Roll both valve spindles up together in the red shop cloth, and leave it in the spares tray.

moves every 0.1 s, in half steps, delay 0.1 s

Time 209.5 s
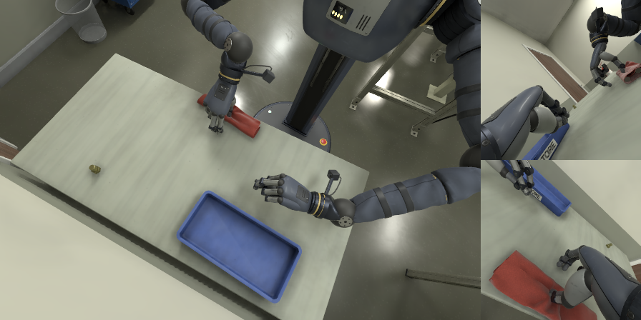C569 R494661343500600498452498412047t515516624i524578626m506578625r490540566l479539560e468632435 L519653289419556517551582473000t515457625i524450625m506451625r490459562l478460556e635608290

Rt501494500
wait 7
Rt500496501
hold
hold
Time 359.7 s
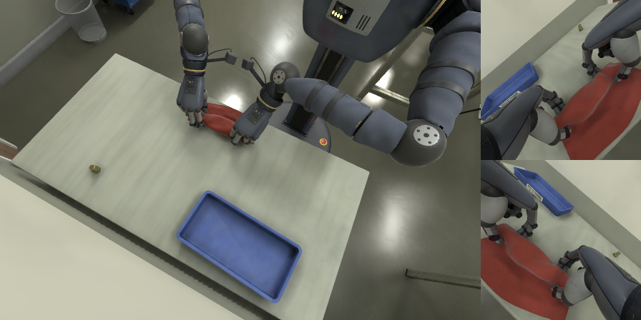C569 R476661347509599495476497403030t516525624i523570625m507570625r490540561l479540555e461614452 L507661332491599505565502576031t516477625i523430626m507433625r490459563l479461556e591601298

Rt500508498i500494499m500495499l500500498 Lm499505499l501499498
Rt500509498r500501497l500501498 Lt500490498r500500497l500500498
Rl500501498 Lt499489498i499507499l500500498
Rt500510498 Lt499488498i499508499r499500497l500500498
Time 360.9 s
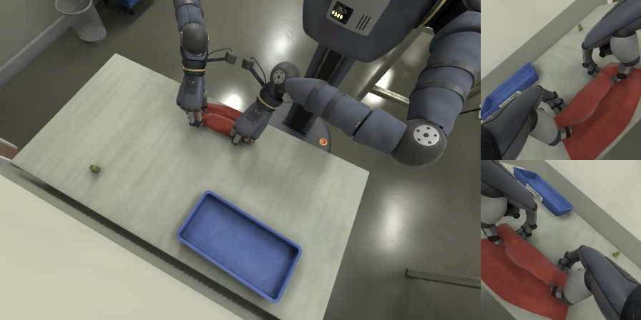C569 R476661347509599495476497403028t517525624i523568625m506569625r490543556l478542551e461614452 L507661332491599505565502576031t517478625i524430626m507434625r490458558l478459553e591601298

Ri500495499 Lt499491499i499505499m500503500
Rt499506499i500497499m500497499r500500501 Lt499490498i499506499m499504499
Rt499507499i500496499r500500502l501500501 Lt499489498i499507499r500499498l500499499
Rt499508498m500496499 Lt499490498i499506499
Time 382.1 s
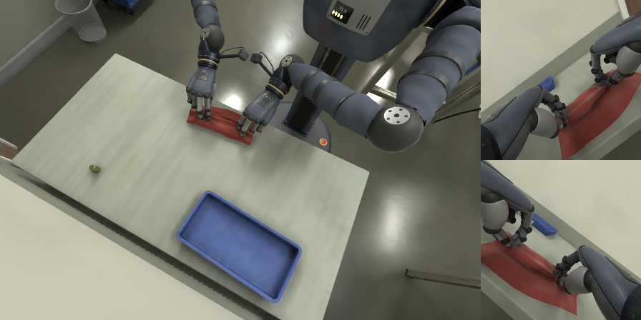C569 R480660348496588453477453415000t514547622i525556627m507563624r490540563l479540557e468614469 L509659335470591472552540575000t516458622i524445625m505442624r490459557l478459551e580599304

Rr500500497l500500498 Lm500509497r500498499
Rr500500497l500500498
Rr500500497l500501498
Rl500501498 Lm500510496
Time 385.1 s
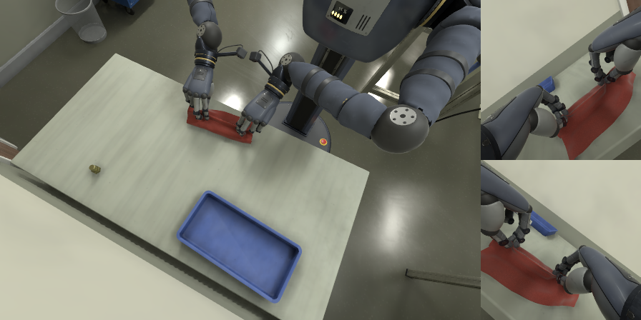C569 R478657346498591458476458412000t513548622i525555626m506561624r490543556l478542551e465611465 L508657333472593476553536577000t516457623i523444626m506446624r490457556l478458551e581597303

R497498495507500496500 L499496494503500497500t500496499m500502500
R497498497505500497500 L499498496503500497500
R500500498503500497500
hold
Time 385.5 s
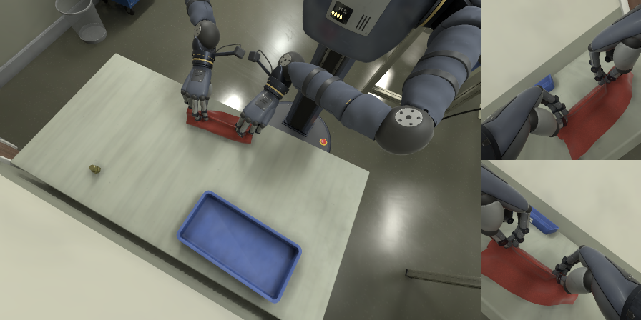C569 R478656346500592461475463411000t513548622i525555626m506561624r490543556l478542551e464610463 L508657333473594478554533577000t516458623i523445625m506446624r490457556l478458551e582596302

R500500500
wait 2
R500498500502500500500 L500498498502500500500
R500498498 L500496498
R500496498504500499500 L500494498504500499500
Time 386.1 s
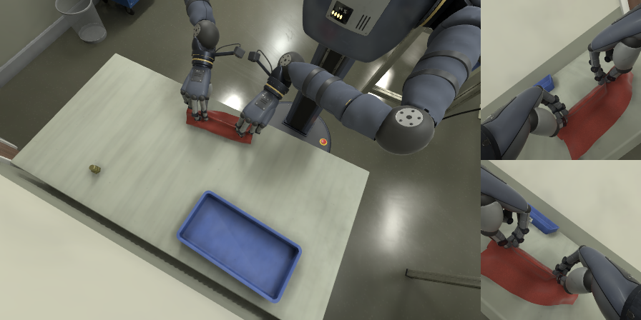C569 R478656345500593462475464410000t513548622i525555626m506561624r490543556l478542551e464610463 L508656333473594479554533578000t516458623i523445625m506446624r490457556l478458551e582596302

R500496498505500497500 L500494498503500497500
R500494498505500497500 L500494498503500497500
R498494498503500497500 L500494498
R498496500504500499500 L500496498504500499500
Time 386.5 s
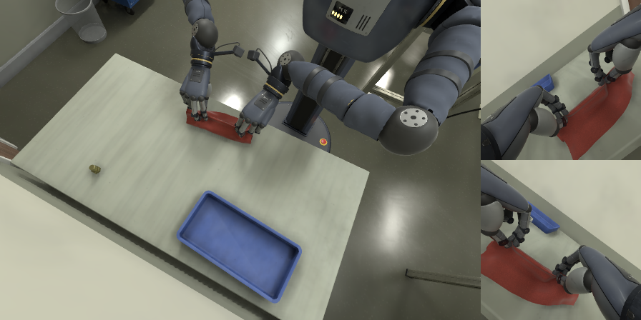C569 R478655345502594465474467409000t513548622i525555626m506561624r490543556l478542551e463610462 L508655332475595481554530578000t516458623i523445625m506446624r490457556l478458551e583595301

R498498500504500499500 L500496498
R500498498
hold
hold
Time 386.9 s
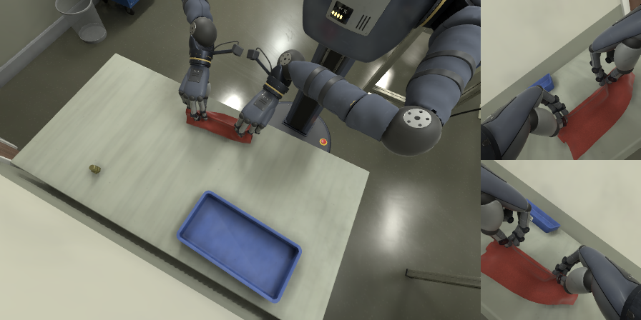C569 R477655345503594467474469408000t513548622i525555626m506561624r490543556l478542551e462609461 L507654332475595482554529579000t516458623i523445625m506446624r490457556l478458551e583594301

hold
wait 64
R499500496 L499500494
R496502491 L498500490
R495502487 L495500487
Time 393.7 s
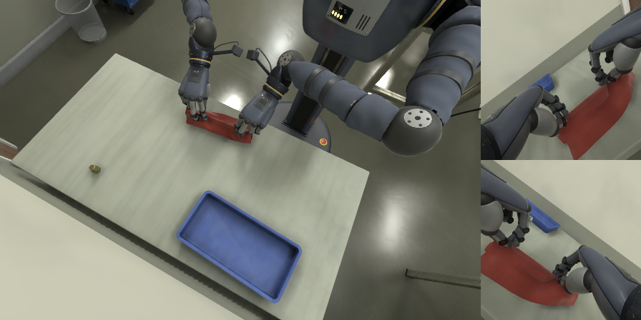C569 R477655344503594467474469408000t513548622i525555626m506561624r490543556l478542551e462610460 L507654331475595482554529579000t516458623i523445625m506446624r490457556l478458551e584594300

R495502487 L495502485
R495502487 L495502485
R495504489 L495502485
R495504489502500498500 L495502485502500498500
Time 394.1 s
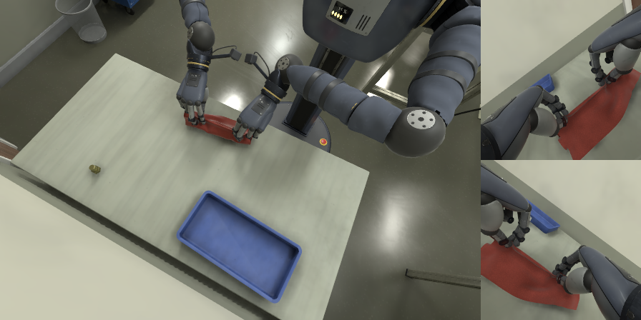C569 R476656341503594467474469408000t513548622i525555626m506561624r490543556l478542551e462613458 L506655328475595482554529579000t516458623i523445625m506446624r490457556l478458551e585594300

R495502489503500497500 L495504485
R493502489505500497500 L495504485504500499500
R496504491505500497500 L497504486506500499500
R496504493505500497500 L495502489505500497500
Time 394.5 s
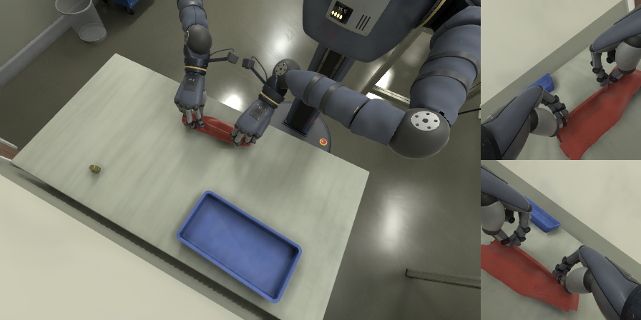C569 R475656339505595471473473407000t513548622i525555626m506561624r490543556l478542551e462614454 L504656325477596485555526580000t516458623i523445625m506446624r490457556l478458551e586594299

R497504495506500499500 L495504489503500497500
hold
hold
R500498500
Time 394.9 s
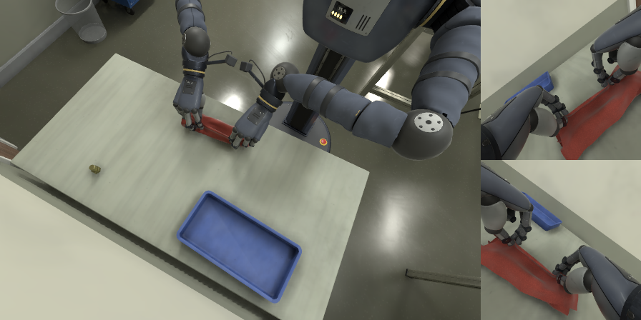C569 R475657338506596473473476407000t513548622i525555626m506561624r490543556l478542551e462615453 L504656324478597487555524580000t516458623i523445625m506446624r490457556l478458551e587593298

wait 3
Rt503505498i498493497m500497499r500499502l501499501 Lt500501500i500501500m500498500r500501502l500501501
Rt502490501i499506499m500502500r500499504l500499503 Lt499509501i500494500m500491501r500501503l501502503
Rt502479502i499511499m500506501r500497507l500498504 Lt499515501i500489500m500487501r500502508l501502505
Rt502478503i499514500m500507502r500498507 Lt499514501i500489500m500489501r500501505
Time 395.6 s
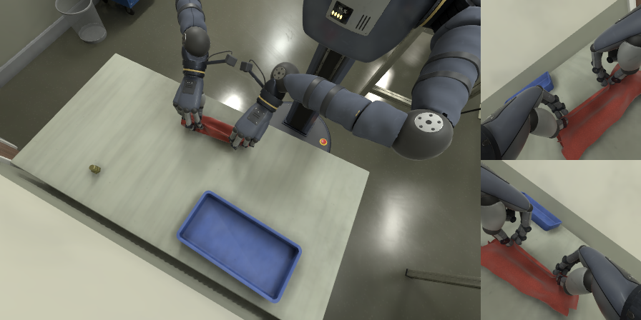C569 R474657338506596473473476407007t515539623i524559625m506563624r490541560l478541554e462615453 L504657323478597487555524580012t515466624i523440625m506438625r490459560l479460554e587593298

Ri500509500m500504501r500499505l501499505
Ri500503500l501499504 Lr500500502l500500502
Rt500494501r500500502
L500498500r500500502l500500502
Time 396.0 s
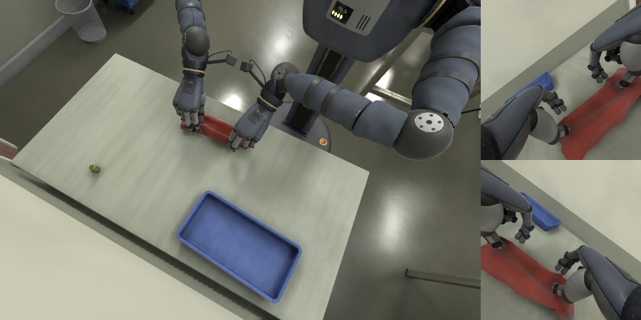C569 R474656338506596473473475407024t515529624i524568625m506567625r490540565l479539559e462615453 L504656323478597487555524580026t515474624i523433625m506433625r490459564l479461557e587593298

R500496500t500494501l500500501 L500490500r500500502l500500502
R502486500 L500482500
R502480500t500497500 L500480502r500501501
R502480502t500502500 L503480503
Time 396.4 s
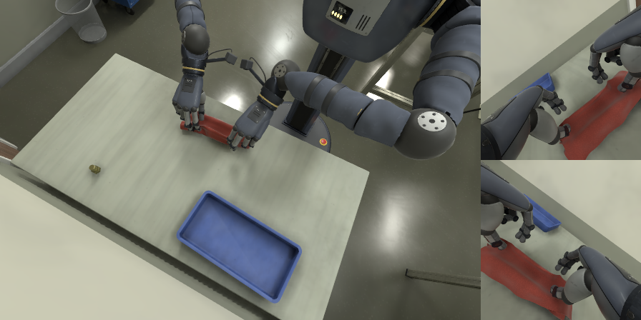C569 R474654338506596473473476407029t515523625i524568625m506567625r490540566l479539560e461614453 L504653324478597487555524580026t515474624i523433625m506433625r490459566l478461559e587592298

R503484503 L503486503
R501488504 L504492507500498500500
R504494507500498500500 L507498515
R509498512 L513500520500496500500
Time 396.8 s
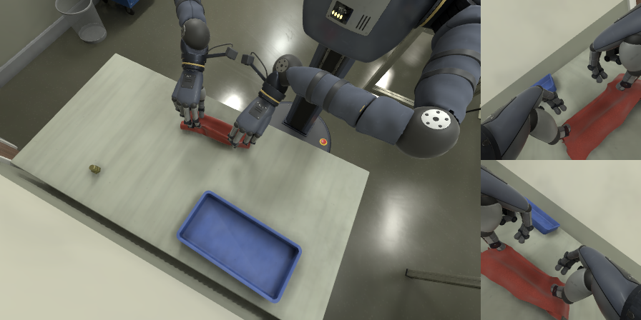C569 R475651339506596473474476407027t515526625i524568625m506567625r490540566l479539560e461612454 L505651325478597487554524581026t515474624i523433625m506433625r490460566l478461559e587591298

R513500520500496500500 L518502527500496500500
R516502525500494502500 L521502532500494502500
R519504529502494502500 L521504532500494502500
R518504525500494500500 L519504529502496500500
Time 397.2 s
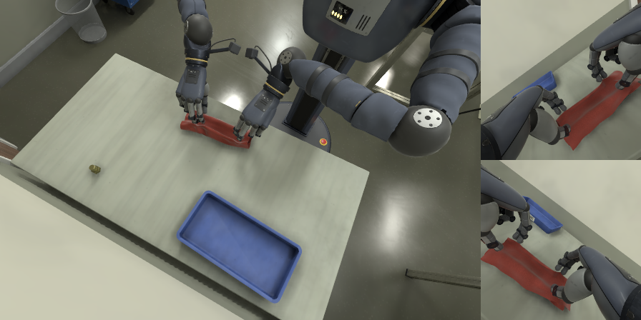C569 R478652344506596474477476406027t515526625i524568625m506567625r490540566l479539560e461608458 L509652332477596486551524583026t515474624i523433625m506432625r490460566l478461559e584592300

R509504514500496500500 L510502518
L503500505500498500500
hold
R500500500
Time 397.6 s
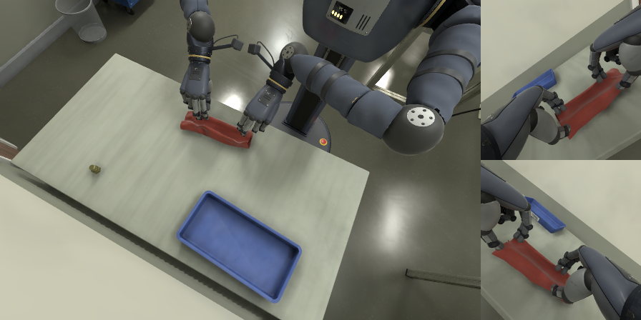C569 R479652346507596474479476405027t515526625i524568625m506567625r490540566l479539560e461607460 L511652334478597486550523584026t515474624i523433625m506433625r490460566l478461559e583593301

L500502500
R500506502495502503500 L498508500494502501500
R500512502489502505500 L496516499489502505500
R500516500487502505500 L496520499487502505500
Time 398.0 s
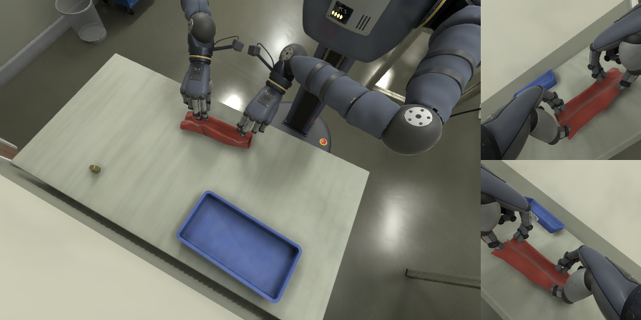C569 R479654346505595470479472407027t515526625i524568625m506567625r490540566l479539560e462607461 L510654334476596482550528582026t515474624i523433625m506432625r490460566l478461559e582594302

R500518498489500505500e506506509 L498520498489500505500
R500518498489500505500e506506507 L500518500491500504500
R500518500491500504500 L502516500491500504500
R502516502 L502514500
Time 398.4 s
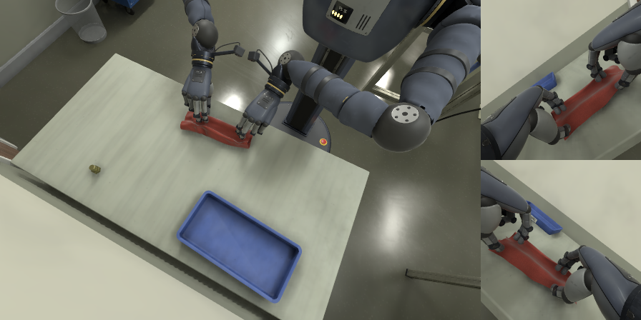C569 R479657346502593462480463409027t515526625i524568625m506567625r490540566l479539560e463609463 L510658333473593475549536579026t515474624i523433625m506432625r490460566l478461559e580596304

R500512500 L500512500
R498508500 L498508500
R500506500 L500504500
hold
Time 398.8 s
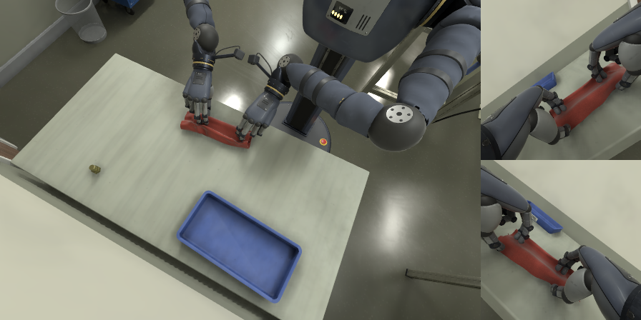C569 R479659346501592462480463409027t515526625i524568625m506567625r490540566l479539560e464610463 L510660333473593474549536579026t515474624i523433625m506432625r490460566l478461559e579597304

hold
L500502500
Lm500501500
Rm501500501
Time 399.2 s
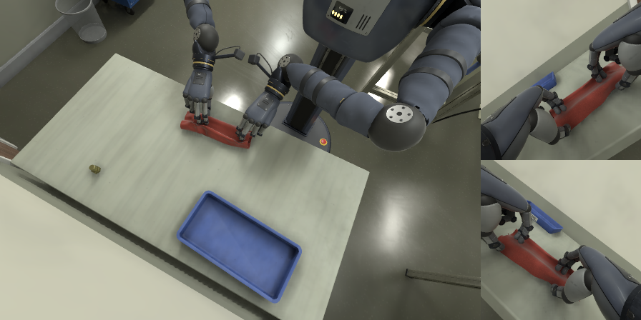C569 R479659346501592462480463409027t515526625i524568625m506567625r490540566l479539560e464610463 L510660333473593474549536579026t515474624i523433625m506432625r490460566l478461559e579597304

hold
hold
hold
L500502500m499502499
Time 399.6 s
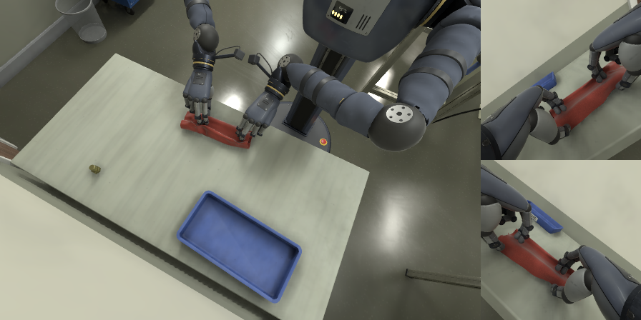C569 R479660346501592462480463409027t515526625i524568625m507568626r490540566l479539560e464610463 L510660333473593474549537579026t515474624i523433625m507432625r490460566l478461559e580597304

Rm499500499
Rt500501499
hold
hold
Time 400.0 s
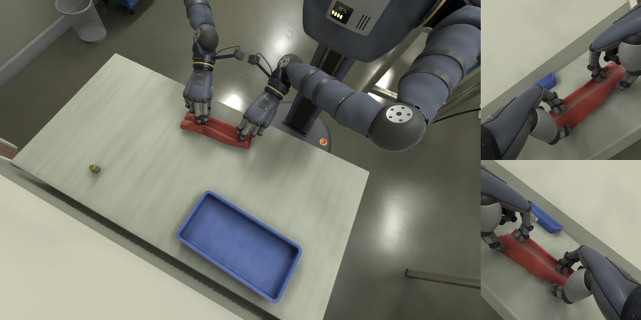C569 R479660346501593462480463409026t515527624i524568625m506568625r490540566l479539560e464610463 L510660333473593474549536579026t515474624i523433625m506433625r490460566l478461559e579597304

hold
Rt500503500i500495500m500496500 Lt500495500i500504500m501504500
hold
Ri500495500m500496500 Li500504500
R500500500t500503500i500495500m500496500 L500500500t500496500i500504500m500504500
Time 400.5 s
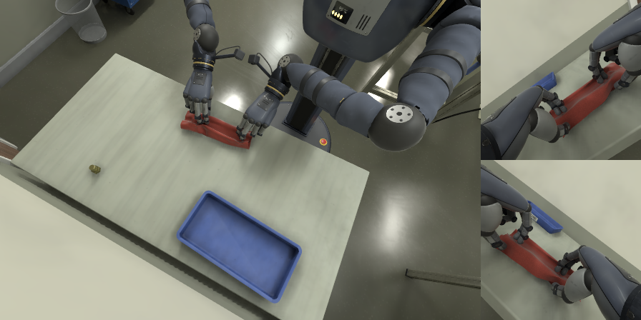C569 R479659346501592462480463409019t515529624i524563625m506564625r490540566l479539560e464610463 L510660333473593474549537579018t515469624i523437625m507435625r490460566l478461559e579597304

R498498500i500495500m500496500 L500500500i500504500
R498498502t500503500i500494500m500495500 L500498500t500496500i500504500m500504500
R500498502t499503501i500494500m500495500 L500498500t500495500i500505500m500505500
R500498502t499503501i500494500m500495500 L500498498i500505500m500504500
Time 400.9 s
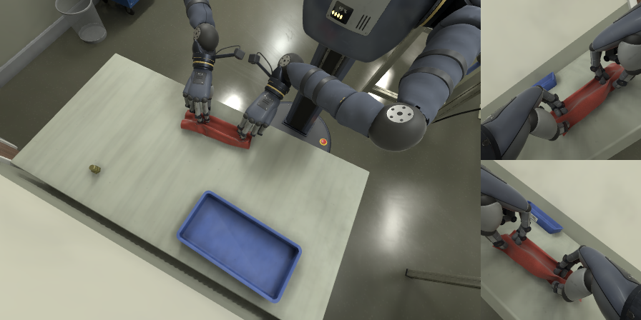C569 R479659346501592462480463409010t515533624i524556626m506559625r490540566l479539560e464610463 L510659333473593474549536579010t515466625i524442625m507439625r490460566l478461559e579597304

R500496500t500504500i500494500m500495500 L500496498t500495500i500505500m500505500
Rt500506500i500494499m500495500 Lt500495500i500506500m500505500
Rt500506500i499494499m500494500 Lt500495500i500506500m500505501
Rt500506500m500494500 L502500500t500493500i500507499m500505500
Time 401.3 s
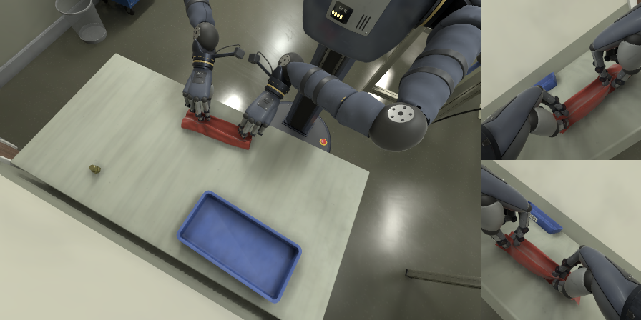C569 R479658346501592462480463409001t515536625i524550626m507555626r490540566l479539560e463609463 L510659333473593474549536579003t515463625i524446627m507444626r490460566l478461559e580596304

Rt500509499i499497499m500493499 Lt500491499i499507498m499506499
Rt500508498m499496498 Lt500495499i499505499m499508499
R500504500t501514496i498495498m499493496r500500498l500500498 Lt500494498i499504499m499504499
Rt501519493i497492497m499490495r500500497l501500497 Lt500488496i498506498m499506497r500500499l501500499
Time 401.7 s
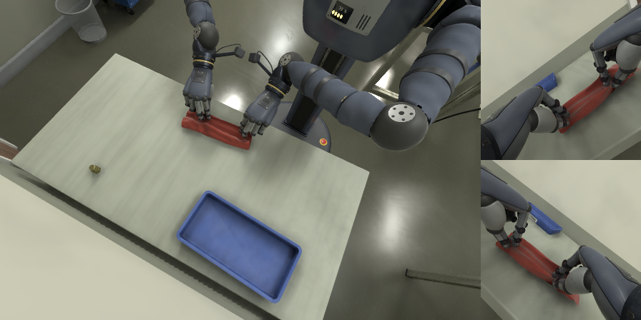C569 R479658346501592462480463409000t515537626i524549625m506553627r490540566l479539559e463609463 L510658333473593474549537579000t515463626i525450626m506446627r490460566l478461559e580596304

Rt502520493i497491497m499490495r500500497 Lt501481494i497508497m499508495r500500497l501500497
Rt502520493r500500497l501501497 Lt501479493i497510497m499510495
Rr500500497 Lr500500497l500500497
Rr500500497l500500498 Lr500500497
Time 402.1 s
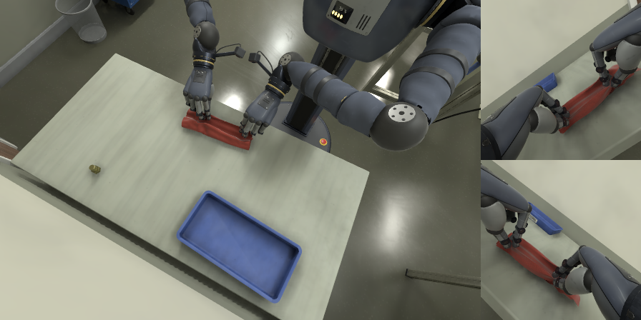C569 R479658346501592462480463409000t515539625i524550626m506552626r490540562l479540555e463609463 L510658333473593474549537579000t515462626i525450626m506447626r490460563l479460556e580596304

Rr500500497l500500498 Lr500500497l500500498
Rl500500498 Lr500500497l501499498
Rr500501497l500501498 Lr500500497l501499498
Rl500501498 Ll500499498
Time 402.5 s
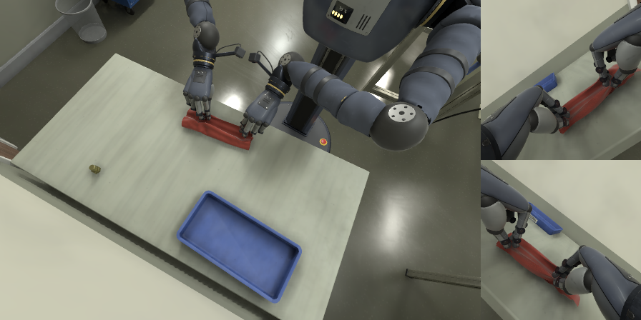C569 R480658346501592462480463409000t515539625i524550626m506552626r490540558l479540553e463609463 L510658333473593474549537579000t515462626i525451625m505447626r490460559l479460553e580596304

Lr500499498l500500498
Rr500501499l500501499 Ll500499498
Ll500499499
Rr499501499 Lr499499499
Rr499501499
Lr499499499
Rr500502499 Lr500498499
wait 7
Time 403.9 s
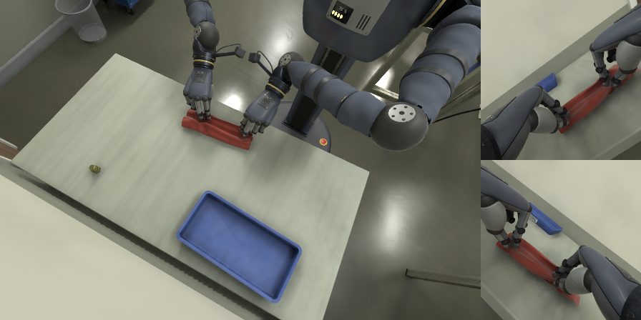C569 R480658346501592462480463409000t515539625i524550626m506552626r490543556l478542551e463609463 L510658333473593474549537579000t515462626i525451625m505447626r490457556l478458551e580596304

R498498498504500499500 L500498498502500500500
R496488499505500497500t503524490i496488495m499489494 L499490496503500497500t502474490i495511496m500511494e507498494
R495482497505500497500t503525490i496487495m499489494 L499482494505500497500t502473489i495512495m500510494e510494492
R497478495505500497500 L499478494507500496500t502472489
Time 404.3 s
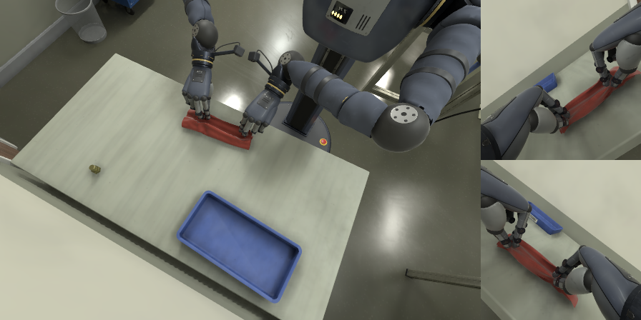C569 R479656346503593464479466408000t514540625i523550626m505550625r490543556l478542551e462607462 L509656333474594476550534580000t515461626i525450626m506449625r490457556l478458551e581596303

R496476493507500496500 L498478492507500496500
R496478493507500496500 L498480492507500496500
R496482491507500496500 L498482490507500494500t502473489
R495482489507500496500 L495482489509500496500
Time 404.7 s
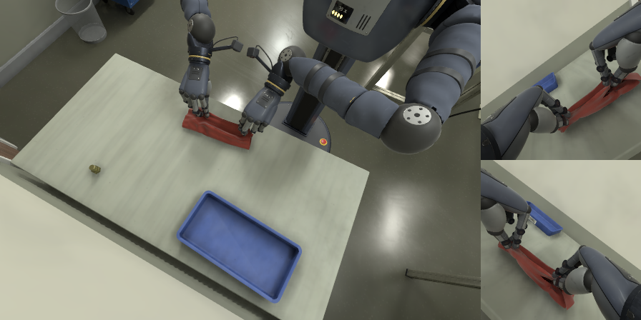C569 R478651344506595469478471407000t515539625i524549625m504549625r490543556l478542551e461606459 L509652331477596482551528582000t516461626i526451625m507449625r490457556l478458551e583592301

R493482487507500496500 L495484489509500496500
R493486487507500496500 L497486488507500496500
R495488487507500496500 L497488486505500497500
R495490489505500497500 L495490489505500497500
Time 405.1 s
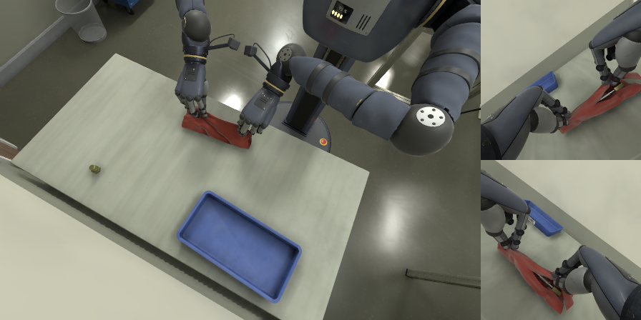C569 R477648341509596475478477405000t515539625i524549625m504549625r490543556l478542551e460607455 L508649329480597487551522583000t516461626i526451625m507449625r490457556l478458551e585590299

R497494495504500499500 L498494492
hold
R500500500
hold
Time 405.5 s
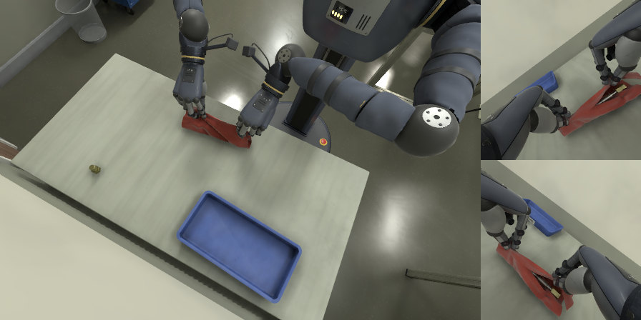C569 R477647341509597477477479405000t515539625i524549625m504549625r490543556l478542551e459608454 L507648328481597489551520583000t516461626i526451625m507449625r490457556l478458551e586590298

hold
hold
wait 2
R494500491502500500500 L500500500
R489500480 L500500498
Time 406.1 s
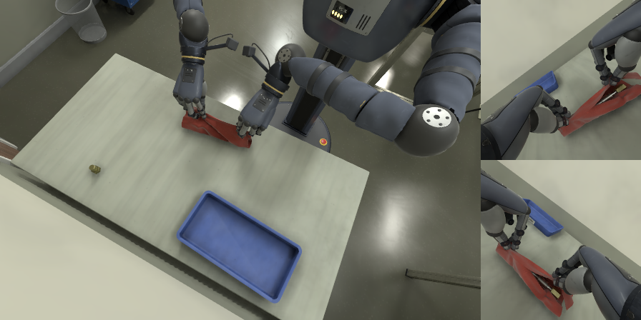C569 R477647340509597477477480405000t515539625i524549625m504549625r490543556l478542551e459609453 L507648328481597489551520583000t516461626i526451625m507449625r490457556l478458551e586590298

R488502472503500497500 L499502494502500500500
R488504472505500497500 L498502492
R487502470503500497500 L499502494502500498500
R487504470504500499500 L499502496
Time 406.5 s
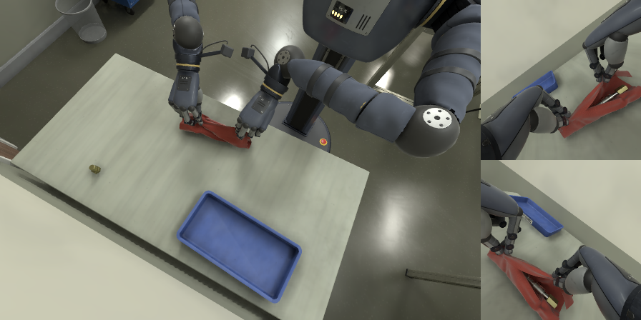C569 R474648334512597480477483404000t515540625i524549625m504549625r490543556l478542551e459613446 L507649327481598490551519584000t516460626i527451625m507449625r490457556l478458551e586590298

R487508470504500499500 L499502496
R487512470504500499500 L501502494502500500500
R489514470504500499500 L501502494
R490516474504502499500 L501502496502500498500
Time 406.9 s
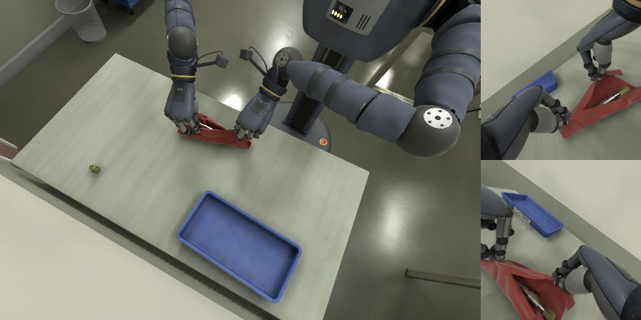C569 R473651328513598483477486404000t515539625i524549625m504549625r490543556l478542551e459616438 L506649326481598491551518584000t516460626i527450626m507449625r490457556l478458551e587590298

R489518478504502499500 L502502498
R490518482504500499500 L500500498
R493512489 L502500498502502500500
L504500499
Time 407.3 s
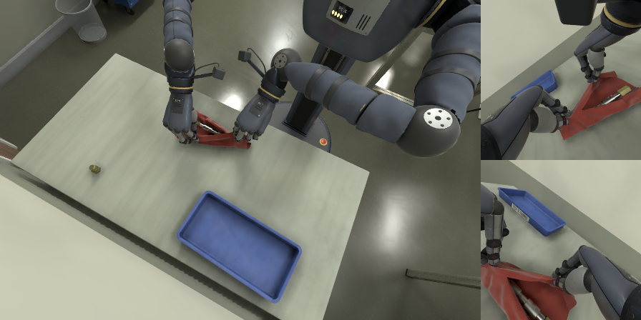C569 R472654324515598486477489403000t515539625i524549625m504549625r490543556l478542551e460619433 L505650325482598492551517584000t516460626i527449626m507449625r490457556l478458551e587590298

hold
hold
hold
L502500502500500498500
hold
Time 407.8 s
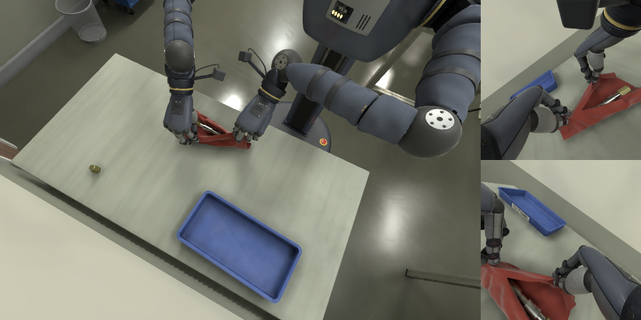C569 R472654324515598486477489403000t515539625i524549625m504549625r490543556l478542551e460619433 L506650325482598492552517584000t516460626i527449626m507449625r490457556l478458551e587590298

hold
hold
hold
L504500501
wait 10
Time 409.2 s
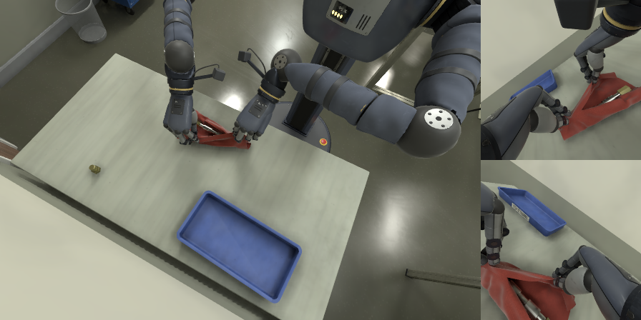C569 R472654324515598486477489403000t515539625i524549625m504549625r490543556l478542551e460619433 L506650325482598492551517584000t516460626i527449626m507449625r490457556l478458551e587590298

hold
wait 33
Rt502523491i497489496m501493496r500500501
Rt501511495i499498499m502501498r500500503l500500501
Rt500496498i500510501m501511500r500498505l501498505
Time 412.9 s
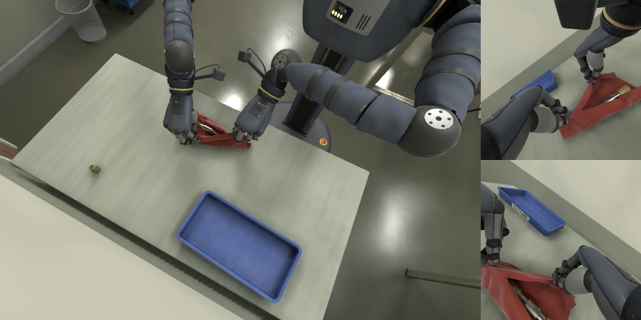C569 R472654324515598486477489403000t516540625i526549625m506550625r490543557l478542551e460619433 L506650325482598492551516584000t516460626i527449626m507449625r490457556l478458551e587590298

Rt499489499i499514500m500514500r500498506l501498507
Rt499487500i499513499m500514501
Rt500492501m500506501l500499504
Ri499503500r500500502l500500502
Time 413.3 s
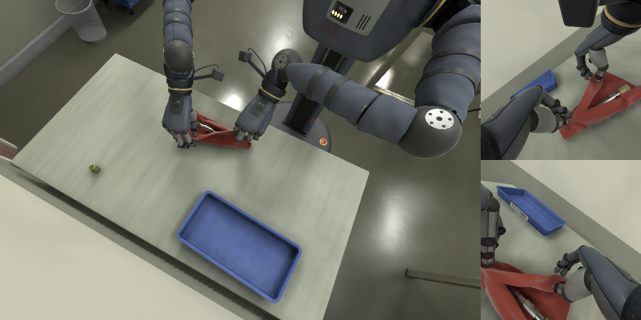C569 R471654324514598486477489403021t515529624i524564625m506565625r490541563l479539558e460619433 L506650325483598492552516584000t516460626i527450626m507449625r490457556l478458551e587590298

Rr500500502l500500501
R500494500t500501500
R500486500r500499501
R498482500r500499501
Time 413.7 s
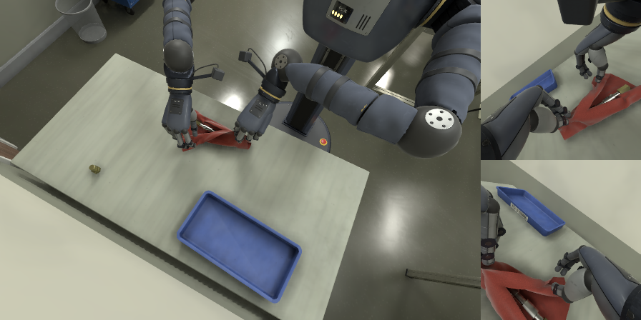C569 R471653324514598485477489403021t515529624i523565625m506565625r490541565l479539560e460618433 L506650325483598492552516584000t516460626i527450626m507449625r490457556l478458551e587590298

R498482502
R501488506500502500500r500500501
R505494513498502500500
R510500525497504503500
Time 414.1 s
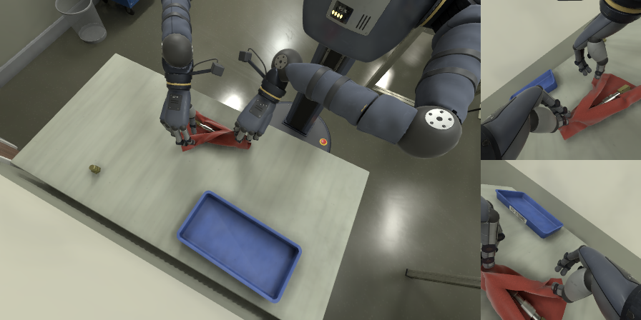C569 R471650325514598485476488404020t515529624i523565625m506565625r490540566l479539560e459617435 L506650325483598492552516584000t516460626i527450626m507449625r490457556l478458551e587590298

R511502539495506505500
R513502550493508506500
R517504558491508506500
R520506561489508507500
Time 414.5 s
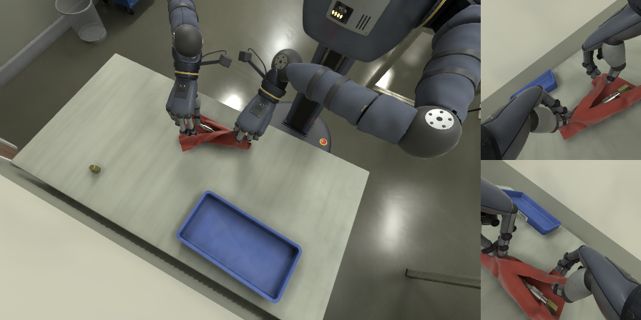C569 R474651335508597479471482406020t515529624i523565625m506565625r490540566l479539560e460614447 L506650325483598492552516584000t516460626i527450626m507449625r490457556l478458551e587590298

R517506558490508508500
R514508546490506508500
R511508530489504507500
R511514520491502506500
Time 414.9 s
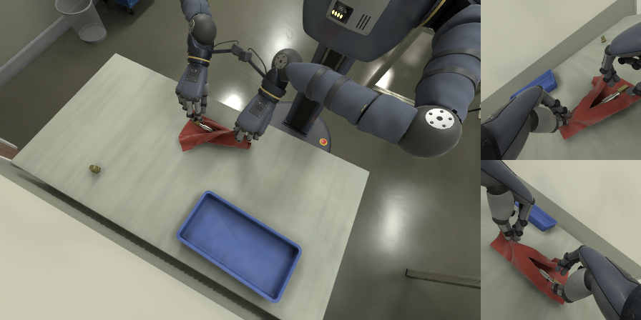C569 R477652345502595470468472409020t515529624i523565625m506565625r490540566l479539560e462609459 L506650325483598492552516584000t516460626i527450626m507449625r490457556l478458551e587590298

R507522513491500506500
R506528507493500504500
R503526503494500501500
R500520500e502506500
